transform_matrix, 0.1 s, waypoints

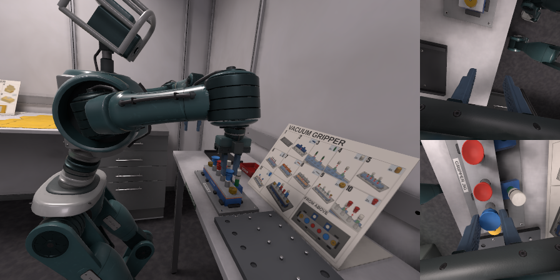R 420 -158 90, 0 0 -100, 100 3 0, 31. L 349 140 174, -1 1 -100, -100 0 1, 46. Base. Camera 149 -727 345, 31 92 -24, 95 -29 10
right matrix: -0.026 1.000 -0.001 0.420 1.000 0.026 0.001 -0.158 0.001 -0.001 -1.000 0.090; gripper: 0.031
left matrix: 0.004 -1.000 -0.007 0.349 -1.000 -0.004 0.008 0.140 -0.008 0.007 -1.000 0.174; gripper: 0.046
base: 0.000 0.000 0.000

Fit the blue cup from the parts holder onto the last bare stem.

right matrix: -0.027 1.000 0.001 0.420 1.000 0.027 0.005 -0.158 0.005 0.001 -1.000 0.083; gripper: 0.019
left matrix: 0.011 -1.000 0.001 0.349 -1.000 -0.011 0.007 0.140 -0.007 -0.001 -1.000 0.174
base: -0.001 0.000 0.000
